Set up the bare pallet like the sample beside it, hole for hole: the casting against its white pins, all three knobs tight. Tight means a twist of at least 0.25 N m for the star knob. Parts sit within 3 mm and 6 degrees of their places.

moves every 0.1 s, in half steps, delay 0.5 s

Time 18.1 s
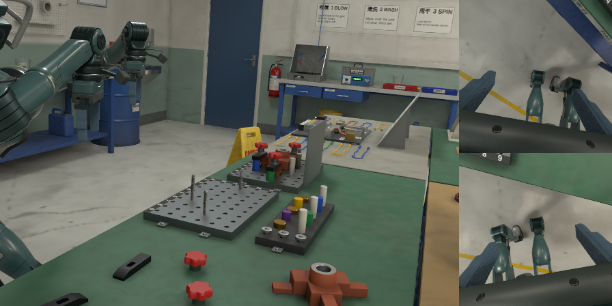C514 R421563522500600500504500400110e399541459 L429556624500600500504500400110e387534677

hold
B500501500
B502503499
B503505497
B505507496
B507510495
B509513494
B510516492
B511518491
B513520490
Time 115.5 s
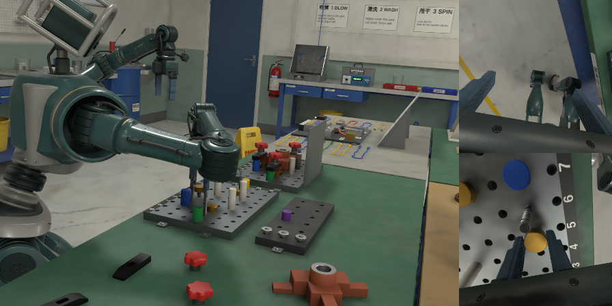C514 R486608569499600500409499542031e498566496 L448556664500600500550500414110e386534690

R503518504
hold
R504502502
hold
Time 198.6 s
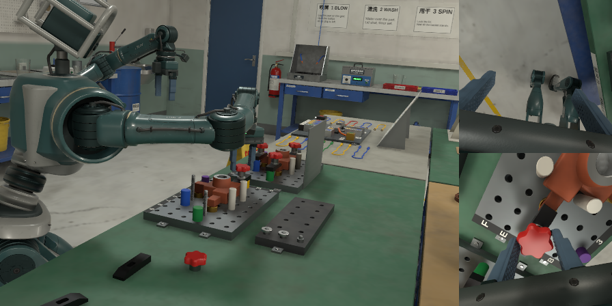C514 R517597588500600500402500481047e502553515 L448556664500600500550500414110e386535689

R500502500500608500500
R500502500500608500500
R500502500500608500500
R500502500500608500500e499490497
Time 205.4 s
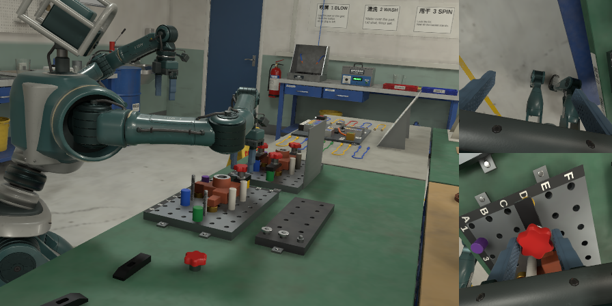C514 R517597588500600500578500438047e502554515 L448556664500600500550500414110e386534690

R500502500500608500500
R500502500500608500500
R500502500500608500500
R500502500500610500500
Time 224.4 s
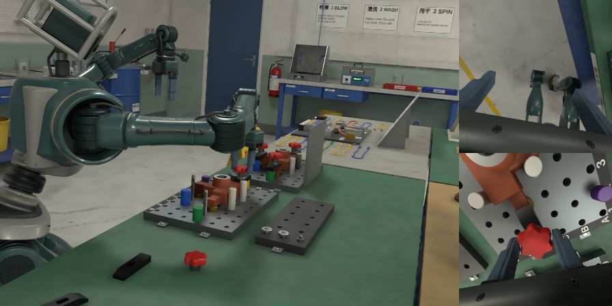C514 R517598588500600501427499569047e502554515 L448556664500600500550500414110e386535689

hold
hold
R500502500498514499500
R500502500498530499500
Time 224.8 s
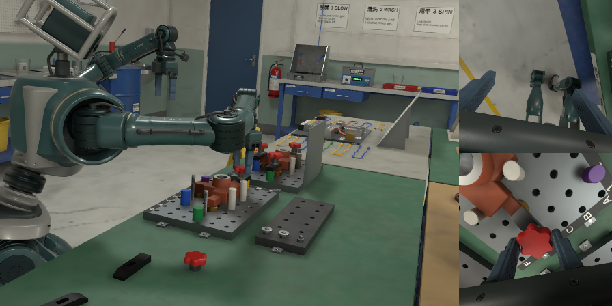C514 R517598588500600501446499584047e502554515 L448556664500600500550500414110e386535689

R500502500500538500500
R500502500500538500500
R500502500498538499500
R501502498498540499500
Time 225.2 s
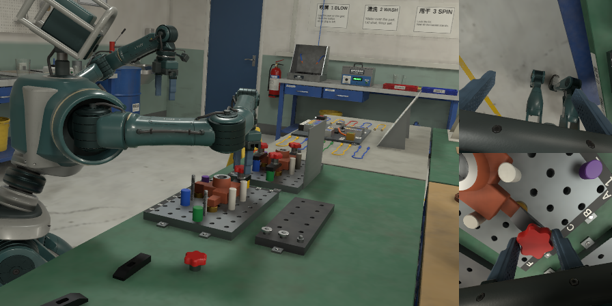C514 R517598588500600501449499586047e502554515 L448556664500600500550500414110e386535689

R501500498500540500500
R501500498500540500500
R500500500498540499500
R500502500498538499500
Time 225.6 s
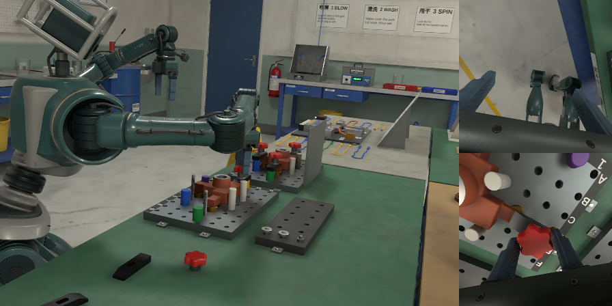C514 R517598588500600501475499597047e502554515 L448556664500600500550500414110e386535689

R500502500500528500500
R500502500500518500500
R500502500500510500500
hold
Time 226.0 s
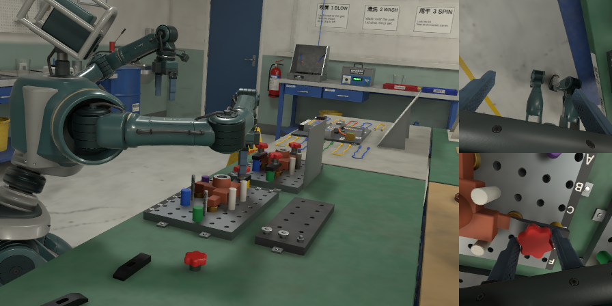C514 R517598588500600501504499600047e502554515 L448556664500600500550500414110e386535689

hold
R501500498500516500500
R501500498500530500500
R500500500500530500500
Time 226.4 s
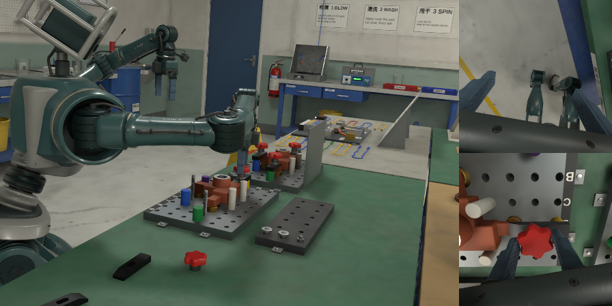C514 R517598588500600501522499597047e502554515 L448556664500600500550500414110e386535689

R500500500500524500500
R500500500500520500500
R500500500500516500500
R500500500500510500500
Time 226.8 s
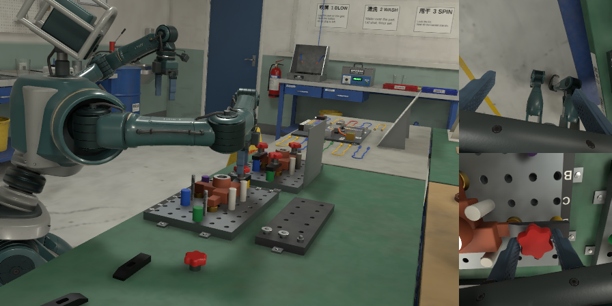C514 R517598588501600501530499595047e502554515 L448556664500600500550500414110e386535689

hold
hold
R500500500500510500500
R500500500500518500500
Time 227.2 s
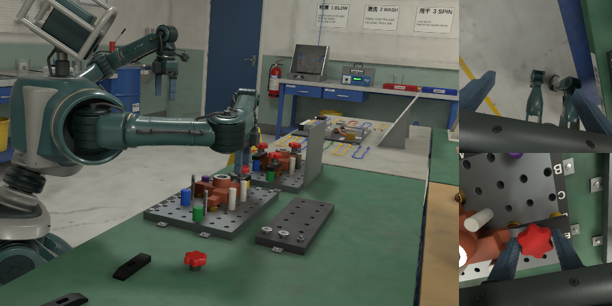C514 R517598588501600501545499589047e502554515 L448556664500600500550500414110e386535689

R500500500500522500500
R500500500500522500500e500492500
R500500500500518500500
R500500500500514500500
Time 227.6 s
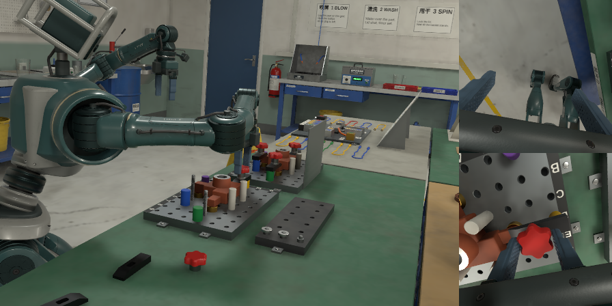C514 R517598588501600501547499588047e502554515 L448556664500600500550500414110e386535689

hold
hold
hold
R500500500500504500517
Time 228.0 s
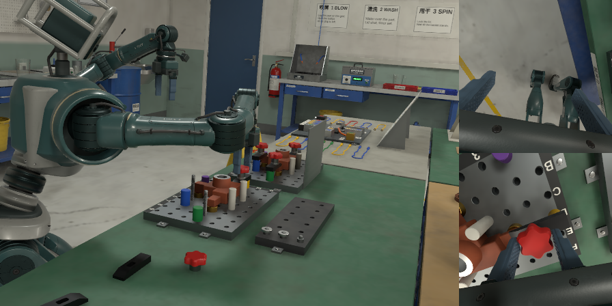C514 R517598588501600500558499581047e502553515 L448556664500600500550500414110e386534689

hold
hold
hold
hold
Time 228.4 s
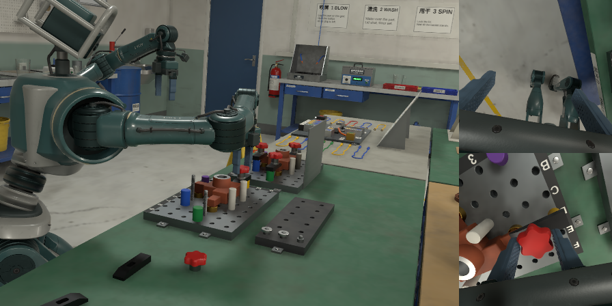C514 R517598588501600500561499580047e502553515 L448556664500600500550500414110e386534689

R500498500
R499496502
hold
hold
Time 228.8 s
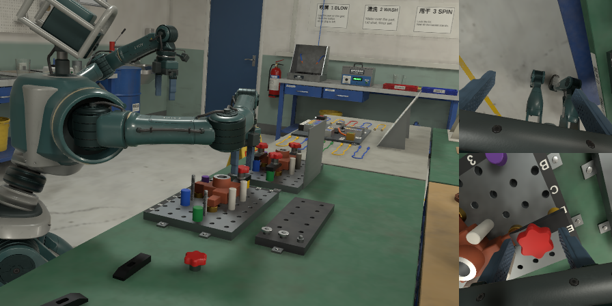C514 R517598588501600500562499579064e502553515 L448556664500600500550500414110e386534689

hold
R501486498
R501470498
R501456498
R498452499
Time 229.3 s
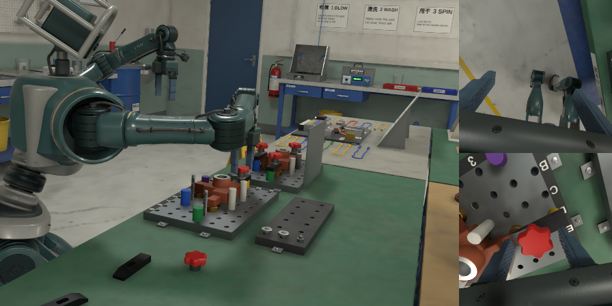C514 R517598589501600500562499578064e502553515 L448556664500600500550500414110e386534689

R497456501
R497464501
R500480500
R500494500
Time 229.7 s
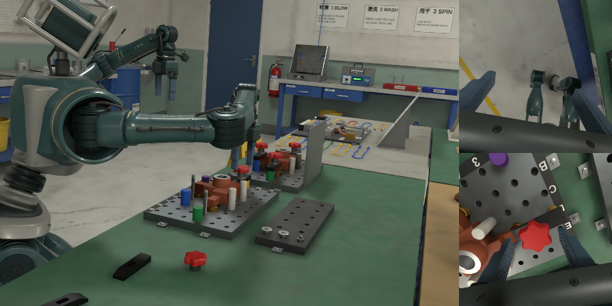C514 R517592588501600500562499578064e502551515 L448556664500600500550500414110e386534689

hold
hold
B500500496
B500500486
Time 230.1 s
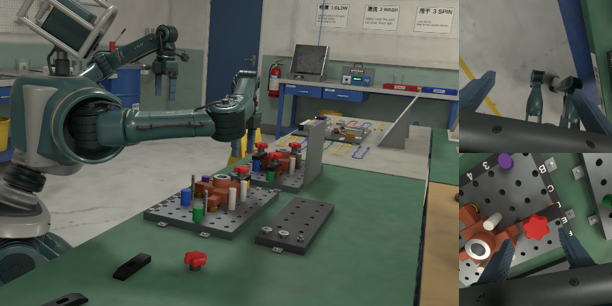C514 R516584588501600500562499578064e502547516 L448556664500600500550500414110e386534689

B500500471
B500500456
B500500444
B500500435
B500501430
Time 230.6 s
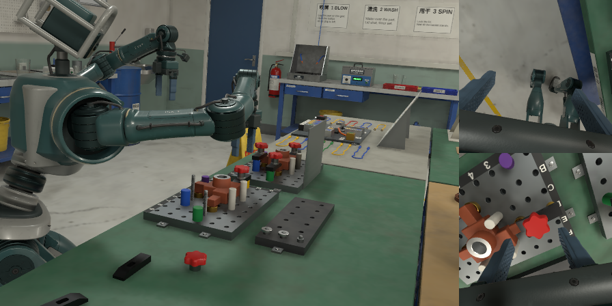C514 R517584586501600500563499577064e501547515 L450556663500600500549500413110e388534689

B500501429
B500500431
B500500437
B499500446
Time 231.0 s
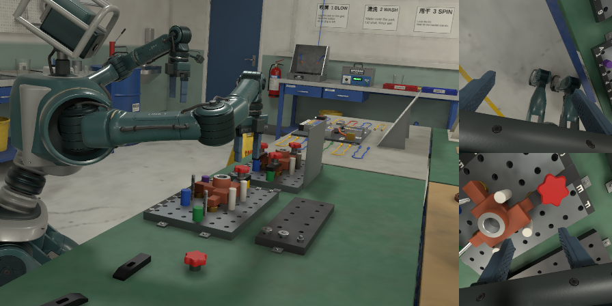C514 R519584565501600500575499566064e492547497 L465556651500600500534500406110e408534687

B499500458
B500500472
B500500488
hold
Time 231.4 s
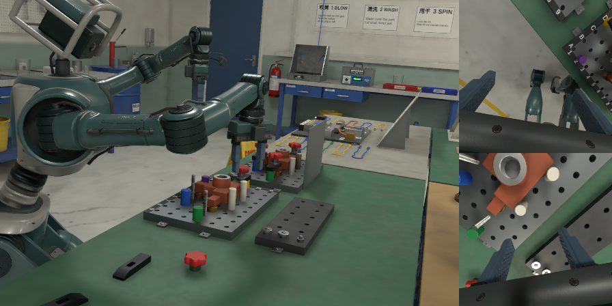C514 R517584537501600500587499550064e476547476 L482556633500600500514500401110e433534680

hold
hold
hold
R484502482500508500480
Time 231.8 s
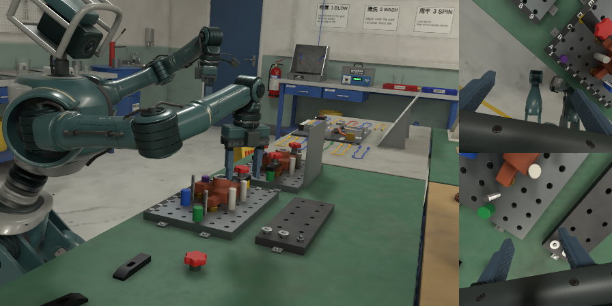C514 R514584526501600500591499542064e468547468 L487556624500600500505500400110e444534675

R468504465500516500500
R454508447500520500500
R447512439500524500500
R443514433500528500500
